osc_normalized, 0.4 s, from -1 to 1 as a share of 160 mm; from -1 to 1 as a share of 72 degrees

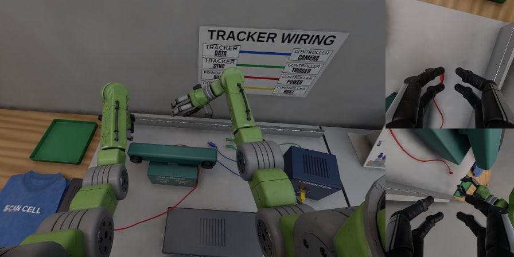R 624 -3 1067, 7 77 -64, -45 60 67, 59, tips 18 -38 147, 18 38 147, -18 21 146, -18 -21 147. L 607 239 950, 0 10 -99, 100 -1 0, 20, tips 18 18 146, 18 -18 147, -18 -18 146, -18 18 146. Base. Head -6 55. Camera 108 -8 1671, 57 -6 -82, -11 -99 0

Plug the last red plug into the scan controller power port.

[-0.004, -0.003, 0.003, 0.000, 0.000, 0.000, 0.05, 0.000, 0.000, 0.000, 0.000, 0.000, 0.000, 0.000, 0.000, 0.000, 0.000, 0.000, 0.000, -0.120, -0.008, -0.240, 0.000, 0.000, 0.000, 0.69, 0.000, 0.000, 0.000, 0.000, 0.000, 0.000, 0.000, 0.000, 0.000, 0.000, 0.000, 0.000, 0.000, 0.000, 0.000, 0.000, 0.000]
